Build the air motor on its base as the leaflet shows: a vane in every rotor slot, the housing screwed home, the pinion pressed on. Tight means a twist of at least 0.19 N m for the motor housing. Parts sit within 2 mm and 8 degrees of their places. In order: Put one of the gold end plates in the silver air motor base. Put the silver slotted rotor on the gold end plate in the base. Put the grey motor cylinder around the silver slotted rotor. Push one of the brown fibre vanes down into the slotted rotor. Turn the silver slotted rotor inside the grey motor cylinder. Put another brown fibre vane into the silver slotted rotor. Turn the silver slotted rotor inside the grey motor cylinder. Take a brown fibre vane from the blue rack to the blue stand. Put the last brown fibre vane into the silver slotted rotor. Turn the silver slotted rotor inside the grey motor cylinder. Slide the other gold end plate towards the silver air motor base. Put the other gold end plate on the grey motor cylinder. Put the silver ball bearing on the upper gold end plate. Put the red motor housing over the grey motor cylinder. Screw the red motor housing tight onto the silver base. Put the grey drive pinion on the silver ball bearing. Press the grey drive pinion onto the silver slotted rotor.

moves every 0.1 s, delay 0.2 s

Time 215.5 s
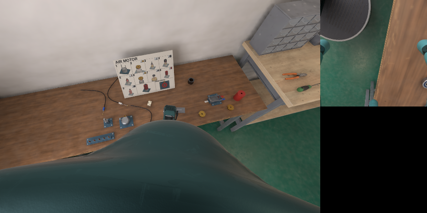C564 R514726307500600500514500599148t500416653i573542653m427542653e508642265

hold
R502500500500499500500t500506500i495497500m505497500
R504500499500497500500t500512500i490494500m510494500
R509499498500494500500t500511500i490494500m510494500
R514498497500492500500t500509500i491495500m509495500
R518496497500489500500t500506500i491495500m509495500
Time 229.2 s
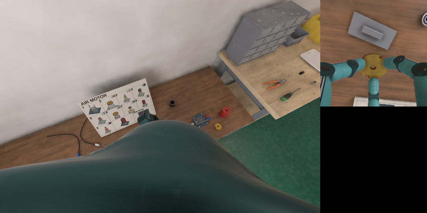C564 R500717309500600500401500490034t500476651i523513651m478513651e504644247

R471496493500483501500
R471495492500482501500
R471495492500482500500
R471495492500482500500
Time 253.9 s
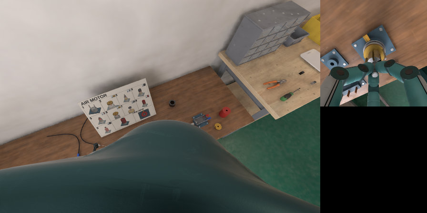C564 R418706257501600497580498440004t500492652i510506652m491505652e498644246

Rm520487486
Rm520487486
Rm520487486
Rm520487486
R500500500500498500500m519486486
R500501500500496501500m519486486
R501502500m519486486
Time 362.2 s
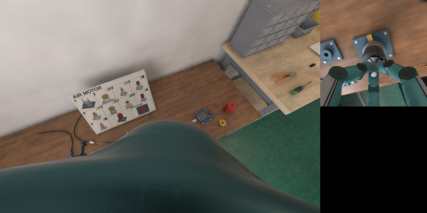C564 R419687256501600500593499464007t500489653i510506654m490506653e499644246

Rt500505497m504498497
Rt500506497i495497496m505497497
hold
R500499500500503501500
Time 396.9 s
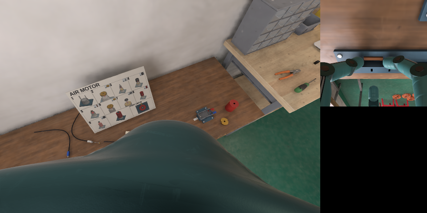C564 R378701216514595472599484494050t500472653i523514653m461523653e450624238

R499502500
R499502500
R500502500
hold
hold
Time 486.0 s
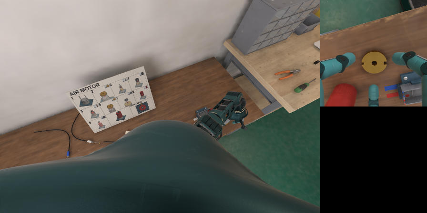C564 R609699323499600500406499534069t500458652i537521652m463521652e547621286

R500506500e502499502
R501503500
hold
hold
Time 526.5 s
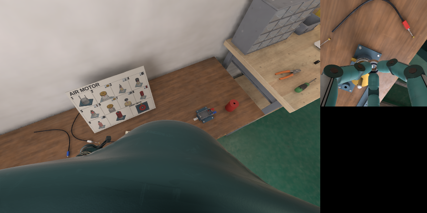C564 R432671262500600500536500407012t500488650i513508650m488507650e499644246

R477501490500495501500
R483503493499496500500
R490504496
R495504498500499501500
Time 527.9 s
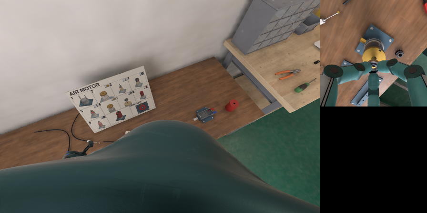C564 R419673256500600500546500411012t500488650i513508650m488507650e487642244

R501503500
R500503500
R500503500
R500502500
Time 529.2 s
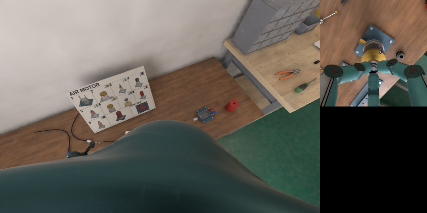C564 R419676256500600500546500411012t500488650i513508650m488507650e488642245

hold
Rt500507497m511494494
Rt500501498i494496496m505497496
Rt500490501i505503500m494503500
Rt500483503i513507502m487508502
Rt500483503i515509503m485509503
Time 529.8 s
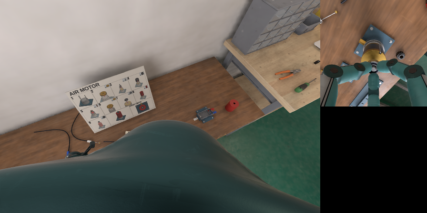C564 R419676256500600500546500411012t500487649i513507650m487507650e488642245

Ri510506502m490506502
hold
Rt500499500
hold
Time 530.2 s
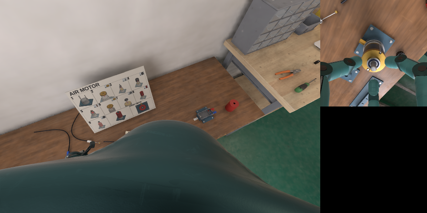C564 R419676256500600500546500411045t500469652i527515652m474515652e488642245

hold
R500496500t500494500i505503500m495503500
R501490501t500489500i510506500m490506500
R502483505t500484500i514508500m486508500
R504479511500502500500
R505480524500504500500
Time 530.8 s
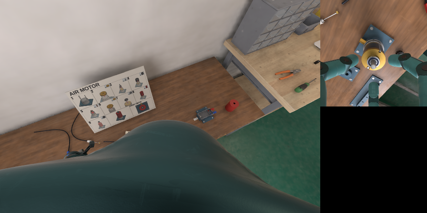C564 R419672257500600500546500411066t500458653i535520653m465520652e487642245

R506484536500507499500
R509488547500509499500
R512491552500510500500
R515491555500511500500
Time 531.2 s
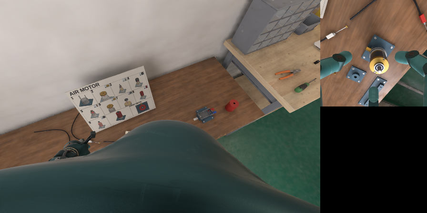C564 R421666268500600499540499408079t500452652i541524653m459524652e485642247

R517491554501511500500
R523492552501512500500
R528494549501514500500
R533495548501515499500
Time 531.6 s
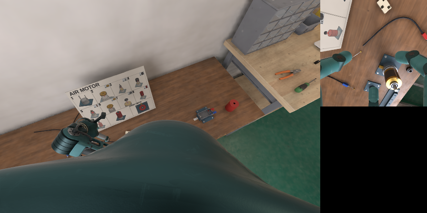C564 R428662290500600499525499403079t500452652i541524653m459524652e484641253

R535495546501515499500
R537495546501514500500
R538495546501514500500
R540495544501515499500
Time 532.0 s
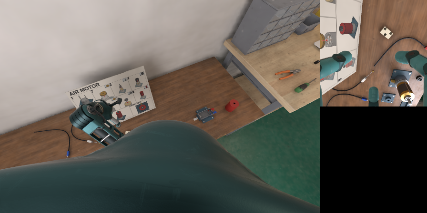C564 R441660310500600499505499400079t500452652i541524653m459524652e485641259

R542495539500515499500
R546495534500514500500
R549495530501514500500
R550494529501514499500
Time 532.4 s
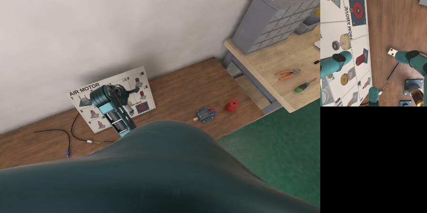C564 R458658327499600499484499401079t500452652i541524653m459524652e487639267

R549494528501514499500
R550495528500514499500
R551496527500514499500
R554495524501514499500
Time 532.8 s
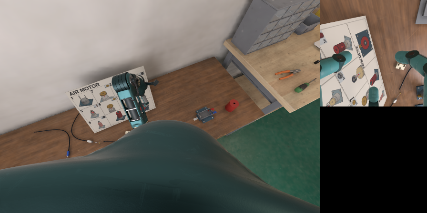C564 R478656339499600499465499406079t500452652i541524653m459524652e492638274

R555495519501513499500
R556495515500513500500
R555495514500513500500
R556495514501513499500
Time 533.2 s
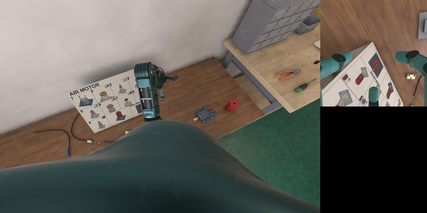C564 R501654348499600499447499415079t500452652i541524653m459524652e499636280

R557494513501512499500
R557494512500512499500
R557494512500512499500
R557497511500512499500
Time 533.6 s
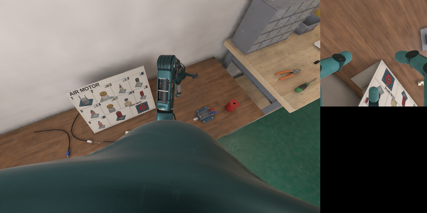C564 R524652353499600500433499426079t500452652i541524653m459524652e507634287

R558499508500511499500
R558499502500510499500
R558498498501510499500
R558497498501510500500
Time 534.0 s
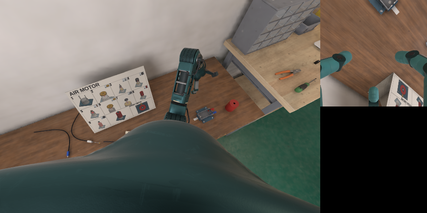C564 R548651357499600499422499438079t500452652i541524653m459524652e517629293

R557496498501510500500
R557496498500509499500
R557497497500509499500
R557497495500509499500
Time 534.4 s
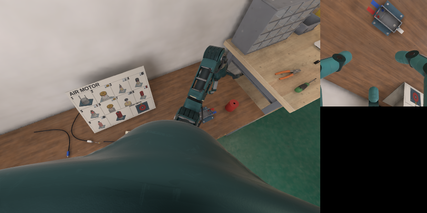C564 R571650357499600500414499450079t500452652i541524653m459524652e529624296

R557498493501509499500
R557499491501507499500
R555499489500506499500
R550499488500505499500
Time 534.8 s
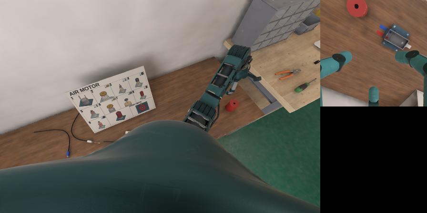C564 R595649354499600500408499461079t500452652i541524653m459524652e541616298

R544500489500505499500
R535500491
R528499494501503500500
R518499496
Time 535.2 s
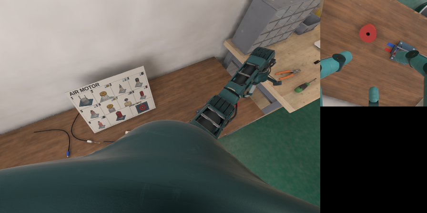C564 R615649350499600499405499467079t500452652i541524653m459524652e553607298

R511499498
R504500499500500499500
hold
hold
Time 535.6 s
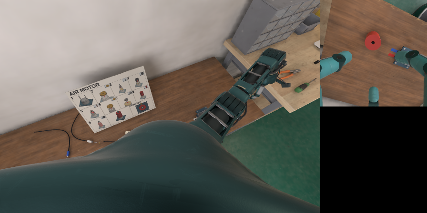C564 R622649348499600500405499469079t500452652i541524653m459524652e559601297

hold
hold
R500501500
R500506500e500505501
R500513500e500513501
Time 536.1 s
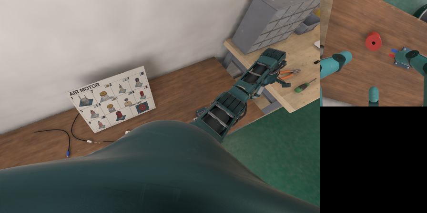C564 R622649348500600500405500469079t500452652i541524653m459524652e559601297

R500520500e500520501
R500525500e500522500
R500526500e500521500
R500522500e500520500
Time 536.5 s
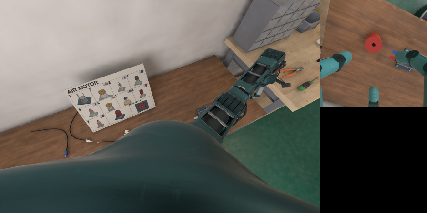C564 R622649348500600500405500469079t500452652i541524653m459524652e559600297

R500519500e500520501
R500519500e500520501
R500519500e500520500
R500520500e500520500
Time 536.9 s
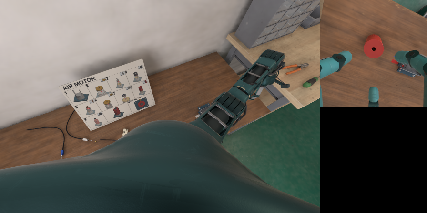C564 R622650348499600500405500469079t500452652i541524653m459524652e559600297

R500520500e500520500
R500520500e500520500
R500520500e500521500
R500521500e500521500
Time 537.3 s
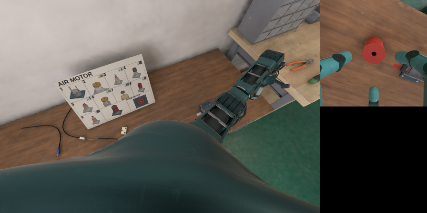C564 R622650348500600500405500469079t500452652i541524653m459524652e558600297

R500521500e500521500
R500518500e500520501
R500513500e500519501
hold
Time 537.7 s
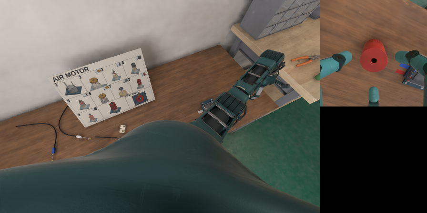C564 R622650348499600500405500469079t500452652i541524653m459524652e559601297

hold
hold
hold
hold
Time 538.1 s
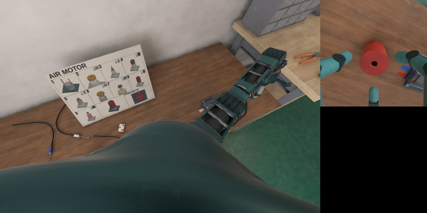C564 R622648348500600500405500469079t500452652i541524653m459524652e559601297

R499505500i499500500
R499509500t500504500i494497500m505497500
R499514500t500502500i498499500m502499500
R500518500t500503500i496498500m504498500
R500522499t500509499i490494498m510494498
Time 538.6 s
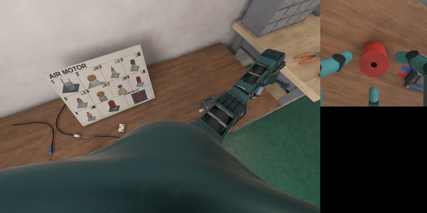C564 R622650348500600500405500469078t500452652i540523653m459523652e558601297

R500524499t500502500i500500499m500500501
R499522499t500499500i503502500m498501500
R498518500m495503501
R499513500
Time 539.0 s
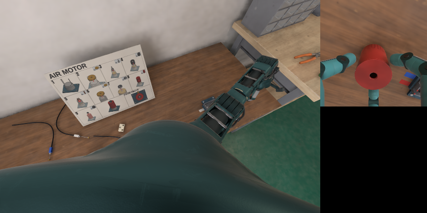C564 R622658348499600500405499469062t500459652i533519652m466519652e558602297

R500509501
R501505501
R500502500
hold
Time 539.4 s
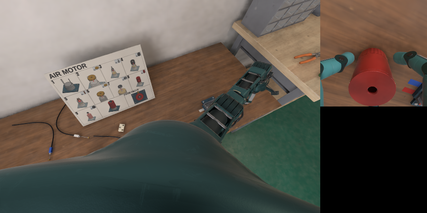C564 R622664348499600500405499469072t500456652i538522652m462522653e558602297

hold
Rt500503500i498499500m502499500
Rt500505500i496498500m504497500
hold
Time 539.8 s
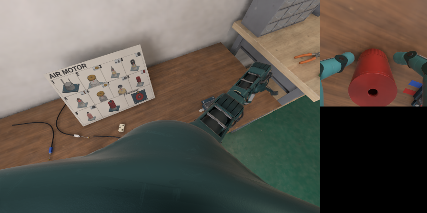C564 R622665348500600500405500469072t500456652i539522652m462522653e558602297

Rt500505500i496498500m504497500
Rt500505500i496498500m505497500
Rt500505500i496498500
Rt500505500i496498500m505497500
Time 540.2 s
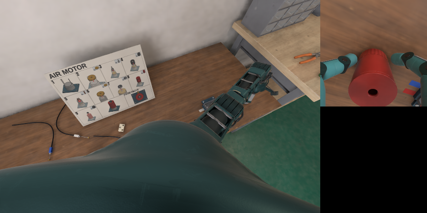C564 R622665348500600500405500469062t500462652i534520652m466519653e558602297

Rt500499500i496498500m501500500
Ri496498500
Rt500501500i500500501m501499500
Rt500509498i492495498m510494497
Rt500516495i484491493m519489493
Rt500519494i477487490m524486490
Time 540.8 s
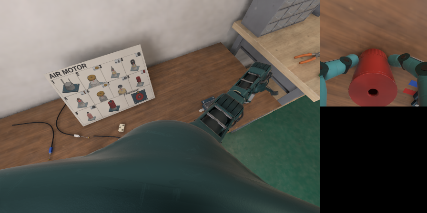C564 R622665348500600500405500469055t500464653i530518653m469518653e558602297

Rt500518494
R500498500i479488491
R501496501
R501493501
R500491501
R499491500
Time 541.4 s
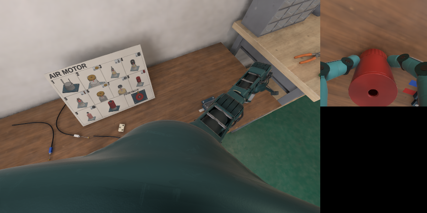C564 R622665348499600500405500469051t500466652i529517652m470517652e558602297

R499492500
R500493500
R500495500
hold
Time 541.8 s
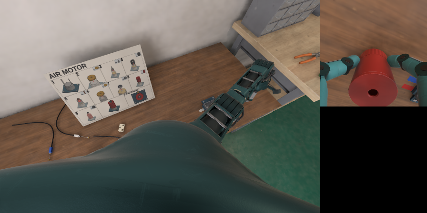C564 R622661348500600500405500469051t500466652i529517652m470517652e558602297

hold
hold
R500498500
R500495500e500496501
R500490500e500491500
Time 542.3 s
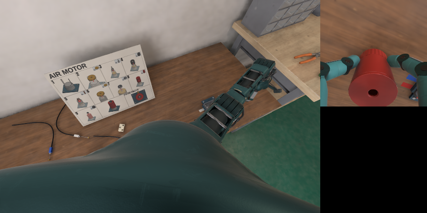C564 R622660348500600500405500469051t500466652i529517652m470517652e558602297

R500485500e500485500
R500481499e500481500
R500477499e500478500
R499473500e500477500
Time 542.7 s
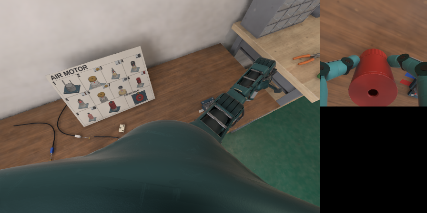C564 R622660348500600500405500469051t500466652i529517652m470517652e558602297

R499471500e500477501
R500473500e500477501
R500476500e500477501
R500478500e500477501
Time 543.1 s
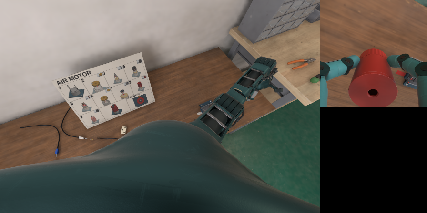C564 R622658348499600500405500469051t500466652i529517652m470517652e558602297

R500477500e500477501
R500476500e500477500
R500477500e500477500
R499478500e500477500
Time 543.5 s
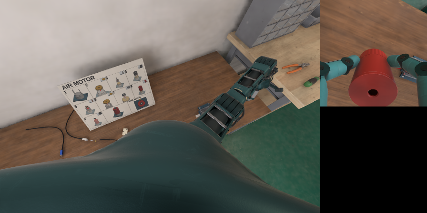C564 R622658348499600500405500469051t500466652i529517652m470517652e558602297

R499477500e500477500
R500476500e500477500
R500477500e500477500
R500477500e500477500
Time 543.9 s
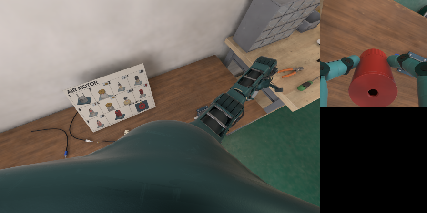C564 R622658348500600500405500469051t500466652i529517652m470517652e558602297

R500477500e500477500
R500477500t500518494i479489491m524488490e500477500
R500476500i479489491m524488490e500477500
R500477500i479489491m524488490e500478500
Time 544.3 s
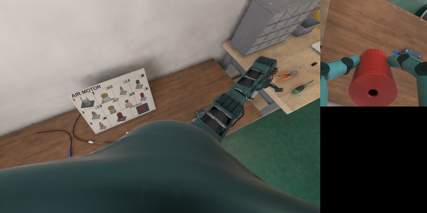C564 R622658348500600500405500469051t500466652i529517652m470517652e558602297

R500478500i479489491m524488490e500479500
R499479499i479489491m524488490e500479500
R500477499i479489491m524488490e500478500
R500478500i479489491m524488490e500477500
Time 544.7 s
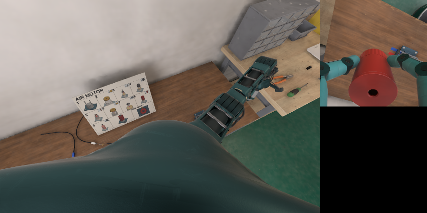C564 R622658348500600500405500469051t500466652i529517652m470517652e558602297

R500479500i479489491m524488490e500477501
R499481500i479489491m524488490e500477500
R499485500i479489491m524488490e500480500
R500490500i479489491m524488490
